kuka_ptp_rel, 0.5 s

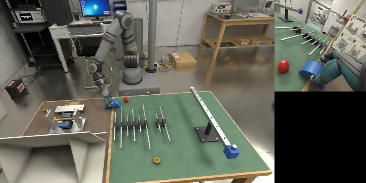R joints 7 6 -49 141 64 52 -100, 309 -135 42, -1 34 -94, 100 3 0, 42, tips 13 13 104, 18 68 105, 4 68 105. Torso joints 488. Base. Camera 1023 -28 637, -80 5 -60, 8 100 -2

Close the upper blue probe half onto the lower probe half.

PTP_REL {A1 0.39, A2 1.17, A3 0.16, A4 0.08, A5 1.26, A6 0.39, A7 -1.46}
GRIP(48.3)
SET_thumb({thumb_x -0.7, thumb_y -4.1, thumb_z 1.0})
SET_index({index_x -0.1, index_y 1.0, index_z 0.2})
SET_middle({middle_x 0.0, middle_y 0.8, middle_z 0.5})
